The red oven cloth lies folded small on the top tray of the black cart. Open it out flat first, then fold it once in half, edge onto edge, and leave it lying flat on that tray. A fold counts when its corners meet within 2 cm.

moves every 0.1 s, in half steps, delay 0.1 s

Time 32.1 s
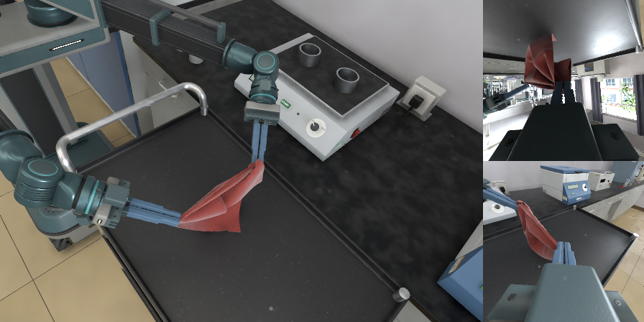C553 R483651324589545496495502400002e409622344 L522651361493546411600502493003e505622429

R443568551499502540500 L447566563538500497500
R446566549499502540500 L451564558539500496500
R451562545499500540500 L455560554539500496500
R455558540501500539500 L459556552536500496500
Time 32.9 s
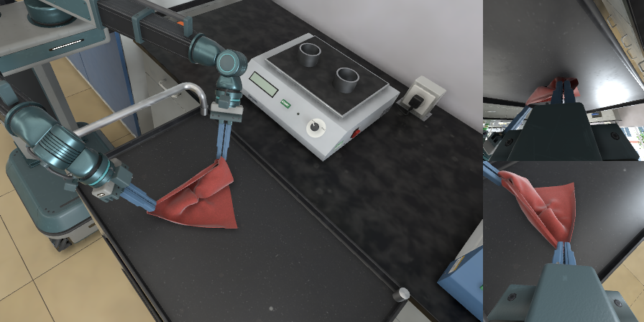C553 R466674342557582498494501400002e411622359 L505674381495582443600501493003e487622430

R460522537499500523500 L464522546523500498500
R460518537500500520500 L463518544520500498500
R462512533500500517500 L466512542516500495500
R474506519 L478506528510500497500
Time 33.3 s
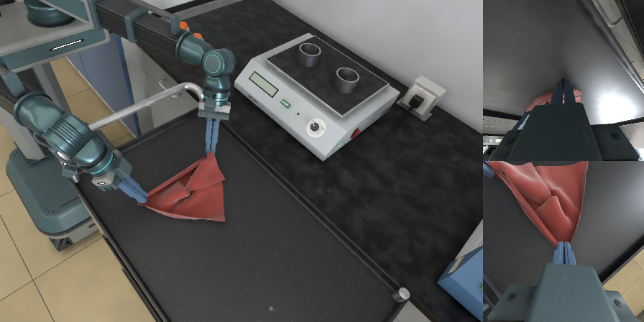C553 R459679350544590498494501400002e412622366 L497679390496590457600502494003e479622430

R486500508498500504500
L500498507
hold
hold
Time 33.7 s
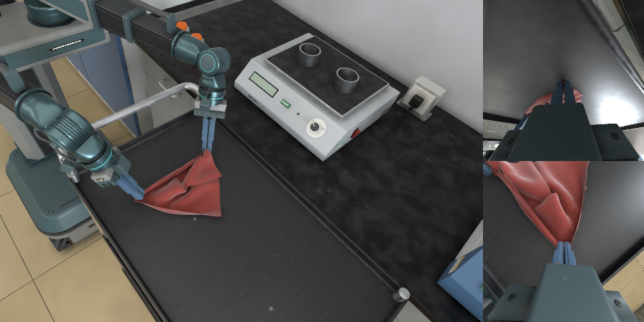C553 R458680352542591498494501400002e411622368 L495680392496591459600502494003e477622431

hold
L499496506500500497529
hold
hold
hold
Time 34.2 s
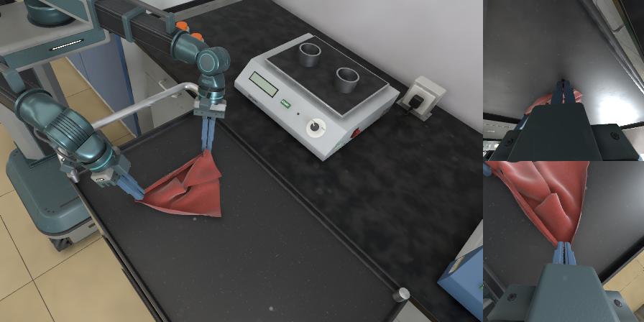C553 R458680352542591498494501400002e411622368 L495680392497591459600501494003e476622431

hold
R496498501
hold
hold
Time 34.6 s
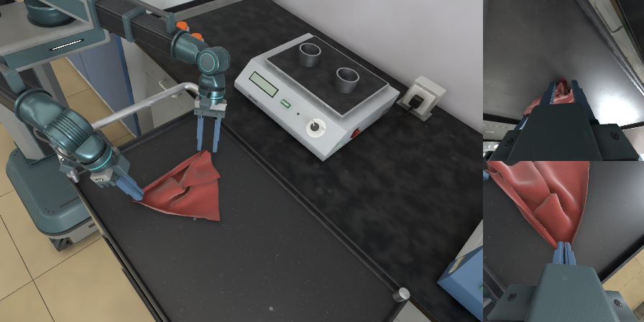C553 R457680352541591498494500400002e411622368 L495680392497591459600501494032e476622432

L498494501497502500500
L499482506486508498500
L500470510475514496500
L500462510471518494500
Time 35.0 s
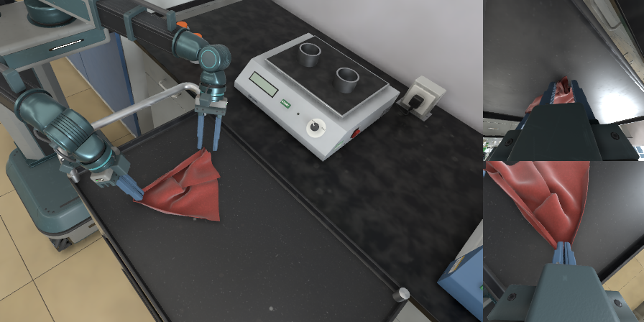C553 R457680352541591498494500400002e411622368 L496678393496588453599499490032e477622434

L502462506471518491500
L502464503475518486500
L501470502480518482500
L500478500488518479500
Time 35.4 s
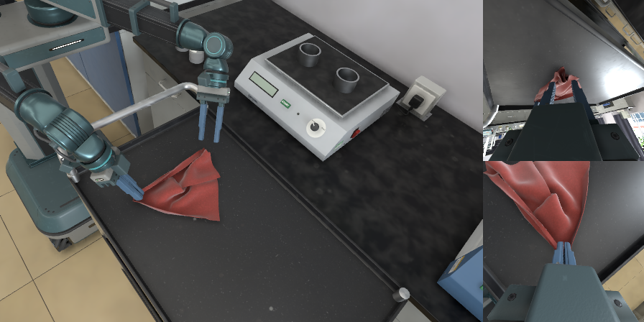C553 R457680352541591498494500400002e411622368 L496670394495576435596486476032e477622446

L501484494491518477500
L506486488493518473500
L509488486496518471500
L513490481498518470500
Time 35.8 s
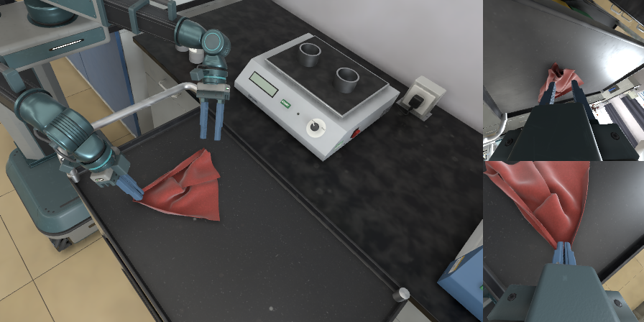C553 R457680352541591498494500400002e411622368 L498668392500572431587465464032e475622447

L515492477498518470500
L517492475499520468500
L517494475502520469500
L517494473502518469500
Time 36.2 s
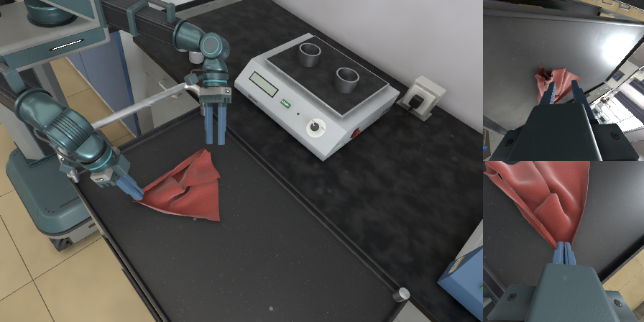C553 R457680352541591498494500400002e411622368 L502667387507571430570447453032e476622442

L519494472503518470500
L517496473505520469500
L516498474508520470500
L514500475509518471500
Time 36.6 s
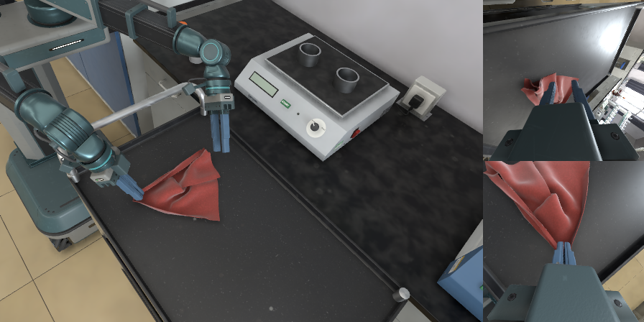C553 R457680352541591498494500400002e411622368 L506667380513571431548435441032e476622436

L512500476510518473500
L508500477510518473500
L508502477511518475500
L505502476513518473500
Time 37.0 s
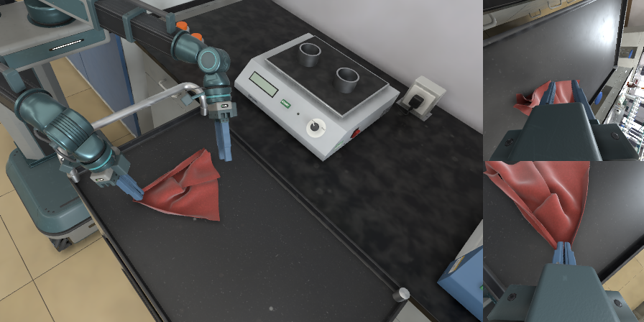C553 R457680352541591498494500400002e411622368 L508668375518573434528432432032e476622431

L503502473513518473503
L500504473516518474500
L502504472516518474505
L499502471516518474500
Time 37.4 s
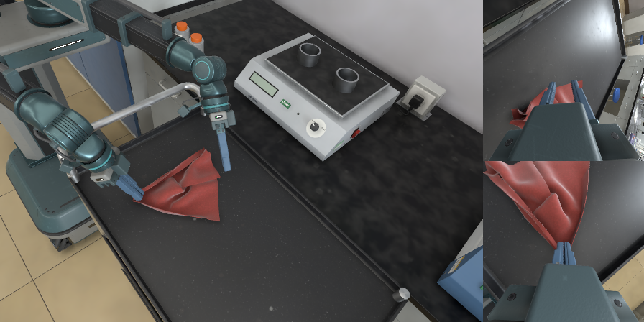C553 R457680352541591498494500400002e411622368 L510670369524575439504436423036e475622424

L499502471516518474503
L497500472517518475500
L497500472518518474500
L496500474518518474500
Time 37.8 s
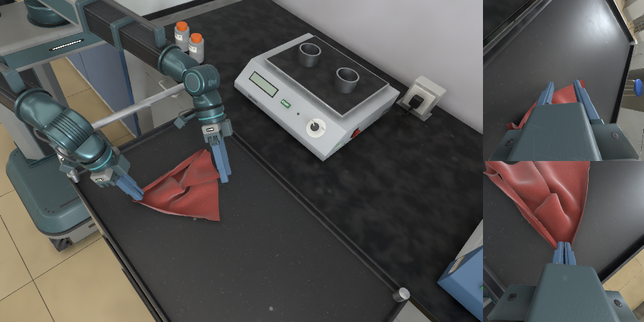C553 R457680352541591498494500400002e411622368 L510671363531577444481448417040e472622415

L496500474518518477505
L496500474519518479500
L496500474519518479504
L495502476522520482500
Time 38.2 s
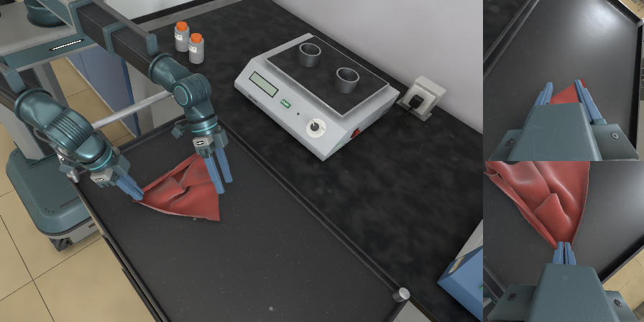C553 R457680352541591498494500400002e411622368 L509672357537579451460465415049e468622406

L494508477524520485505
L492512476526520488500
L490514475529520492506
L491516477528520494500
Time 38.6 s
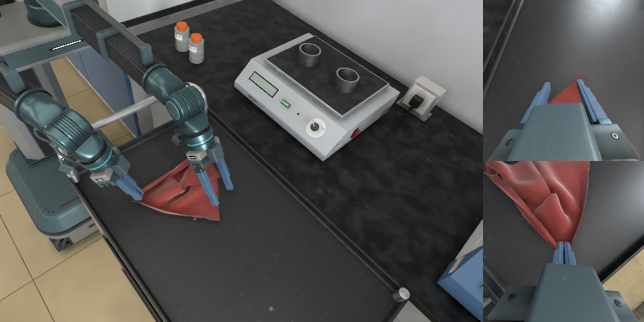C553 R457680352541591498494500400002e411622368 L508675351539584462443489419060e467622393

L493512480526518496500
L495506489516510498500
hold
hold
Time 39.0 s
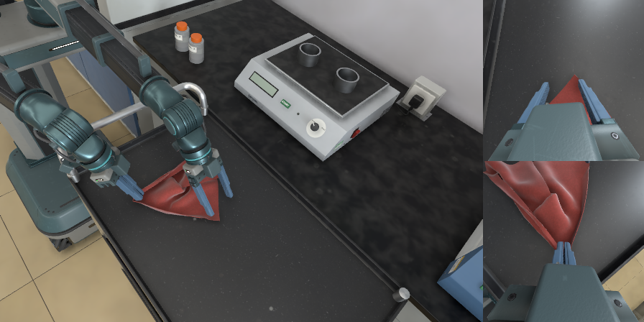C553 R457680352541591498494500400002e411622368 L507678348537588469436500423060e467622386

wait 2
L498496497500500500508
L489498485501500502500
L482502471504500505500
L484508477507500510500
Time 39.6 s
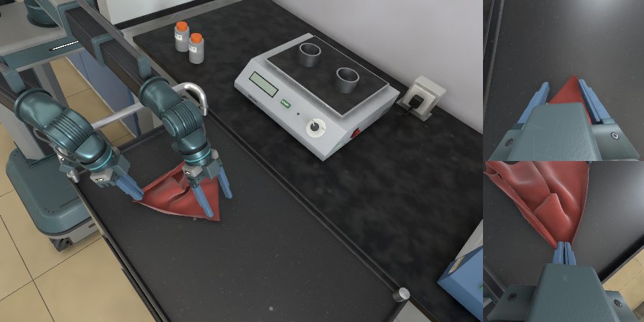C553 R457680352541591498494500400002e411622368 L505678346536588470436500423068e467622383

L491514491513500515500
L496516498516500518500
L497514500514500519496
L498510501512500516500
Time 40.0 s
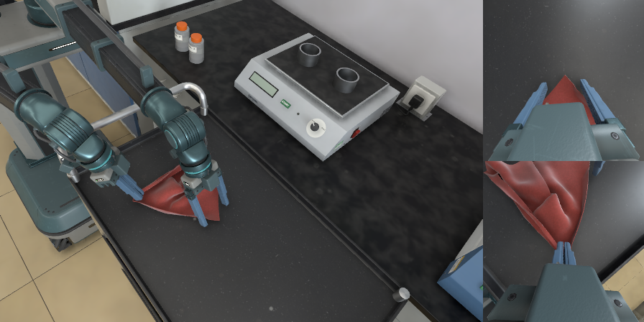C553 R457680352541591498494500400002e411622368 L504681343527594478436500423068e471622377

L498506501511500512500
hold
L498496501501500502500
hold
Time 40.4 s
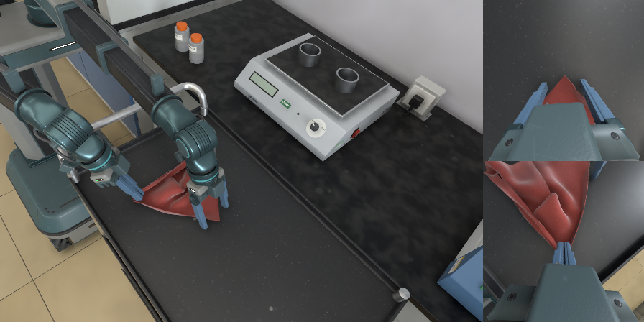C553 R457680352541591498494500400002e411622368 L504684343519597485436500423064e476622372

hold
L498496501
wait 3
L498496501500500500492
L498496501500500500484
hold
L500496500500498500476
hold
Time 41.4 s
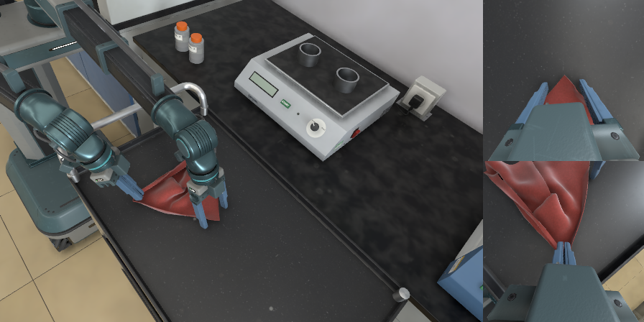C553 R457680352541591498494500400002e411622368 L503684343519597485436500423054e476622372

L498496501500498500490
L498496501498498501490
L498494501498500501490
L498496501500500500490
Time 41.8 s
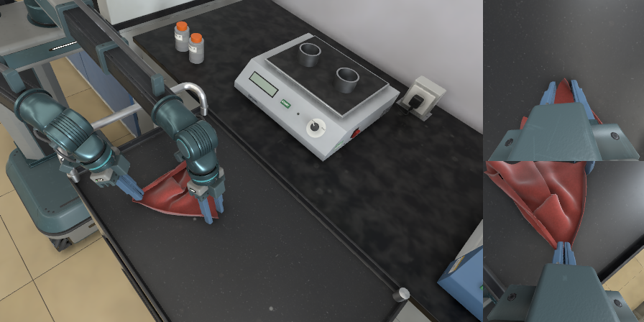C553 R457680352541591498494500400002e411622368 L504684343518597485437499422030e476622372

L498496501500498500490
L498496501500498500494
L498496501500498500492
hold
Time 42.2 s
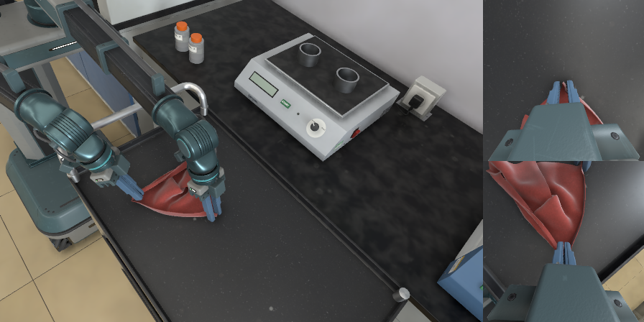C553 R457680352541591498494500400002e411622368 L504684343518597485438499421008e476622372

L497496500500500500495
hold
hold
L500494500499498498500
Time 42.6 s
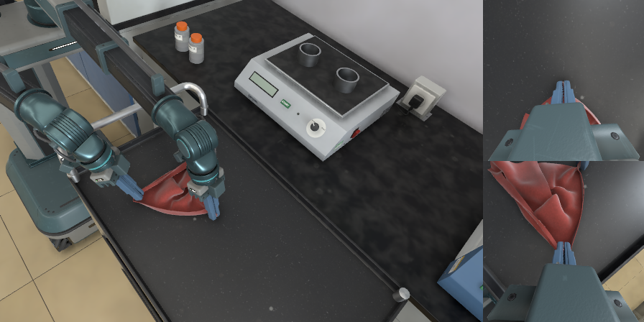C553 R457680352541591498494500400002e411622368 L503684343518597485438499421003e476622372

hold
L498496501500500500500
hold
hold
hold
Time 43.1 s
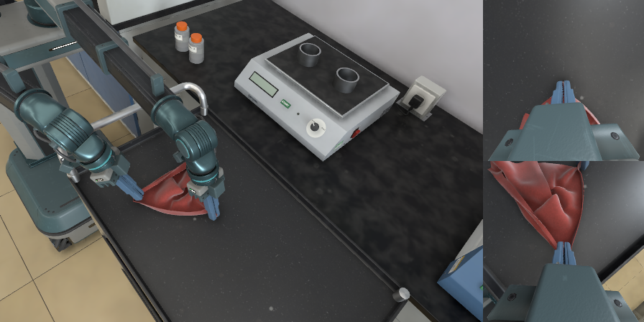C553 R457680352541591498494500400002e411622368 L503684343519597485439499421003e476622372

R500492500488492497500 L502490503489504498500
R500488497474486494500 L506484505479506495500
R502484496468484493500 L507480507476506495500
R504480495468482493500 L508480504479508495500
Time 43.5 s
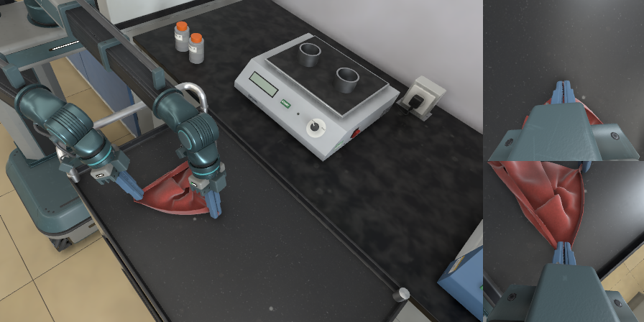C553 R457678351544589487502485401002e409622373 L505682344520594472436491424003e476622380

R505480496469482495500 L508478504479508495500
R505478494468484496500 L508476504478508494500
R504476492468484496500 L509474506478510494500
R505476494467484499500 L509474506479510495500
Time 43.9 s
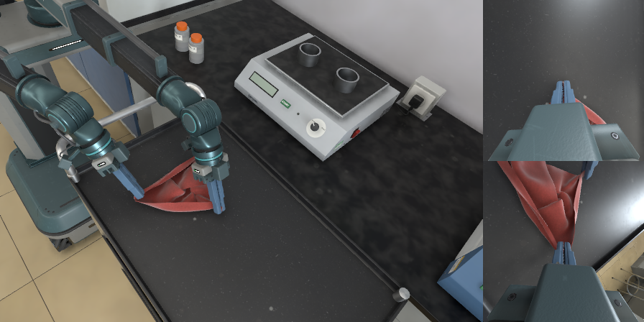C553 R459675350549583475513464408002e407622379 L507678344521588459431483429002e476622387

R507476493468486501500 L508472504480508497500
R507474493468486501500 L510472503479508495500
R507474493468486503500 L510470503479510495500
R507474493468488503500 L509470506480510497500
